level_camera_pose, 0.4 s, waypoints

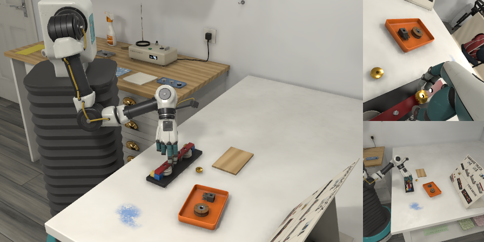R -30 765 1156, 0 100 0, 6 0 -100, 39, tips 15 20 124, 23 73 125, 6 74 125, -10 40 65, -22 40 58. Base. Camera 825, 0 47 88, 100 -1 0
R493691539500600500506500400039t500500500i500500500m500500500r500500500l500500500 B500500500

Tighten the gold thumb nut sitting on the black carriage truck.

R492691539500600500554500416038r500500502l500500501
